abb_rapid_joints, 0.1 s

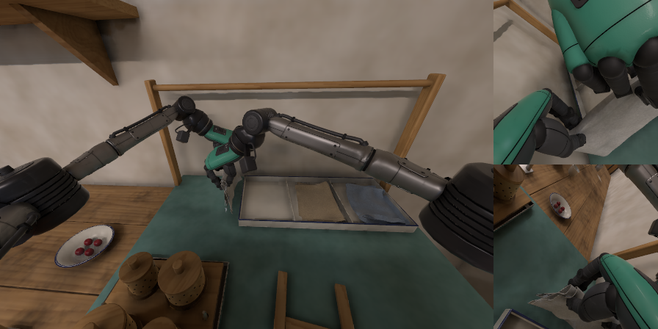R joints 96 4 -81 71 94 -60 -37, 523 179 126, 26 3 -97, -11 99 0, 0, tips 14 37 124, 25 51 126, 6 54 126, -10 43 56, -22 42 51. L joints 90 41 -70 64 107 -71 -63, 643 196 126, 22 -2 -98, -20 98 -6, 0, tips 14 -35 125, 24 -49 125, 6 -50 126, -10 -43 56, -22 -42 51. Torso joints 243. Base. Head 13 24. Camera 147 20 429, 83 20 -52, 22 -98 -3
T_ROB_R: MoveAbsJ [96.3,4.3,-80.5,70.8,94.3,-59.8,-36.9], vmax, fine, tool0;
T_ROB_R: g_MoveTo 0.1;
T_ROB_R: Set_thumb [14.0,37.4,124.1];
T_ROB_R: Set_index [25.0,51.4,125.7];
T_ROB_R: Set_middle [6.4,53.7,125.8];
T_ROB_R: Set_ring [-10.1,43.0,55.9];
T_ROB_R: Set_little [-22.1,41.9,50.9];
T_ROB_L: MoveAbsJ [90.1,41.3,-69.5,64.4,107.3,-70.9,-63.2], vmax, fine, tool0;
T_ROB_L: g_MoveTo 0.0;
T_ROB_L: Set_thumb [14.0,-34.8,125.0];
T_ROB_L: Set_index [24.2,-49.1,125.4];
T_ROB_L: Set_middle [5.8,-50.4,125.8];
T_ROB_L: Set_ring [-10.3,-42.8,55.8];
T_ROB_L: Set_little [-22.3,-42.2,50.7];
Set_torso [243.2];
Set_base [0.0,0.0,0.0];
Set_head [12.5,24.0];

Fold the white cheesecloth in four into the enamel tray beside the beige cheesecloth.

T_ROB_R: MoveAbsJ [95.2,4.4,-81.0,71.3,93.5,-58.7,-36.7], vmax, fine, tool0;
T_ROB_R: g_MoveTo 0.0;
T_ROB_R: Set_thumb [16.1,49.2,120.3];
T_ROB_R: Set_index [22.6,44.1,122.9];
T_ROB_R: Set_middle [5.7,46.3,121.8];
T_ROB_R: Set_ring [-10.3,42.5,56.3];
T_ROB_R: Set_little [-21.7,41.9,50.9];
T_ROB_L: MoveAbsJ [88.9,41.9,-69.4,64.8,107.2,-70.2,-63.9], vmax, fine, tool0;
T_ROB_L: Set_thumb [15.9,-50.4,120.0];
T_ROB_L: Set_index [21.9,-42.1,122.9];
T_ROB_L: Set_middle [5.3,-43.8,122.6];
T_ROB_L: Set_ring [-10.6,-43.1,56.4];
T_ROB_L: Set_little [-21.9,-42.3,50.9];
Set_base [-0.1,0.1,0.0];
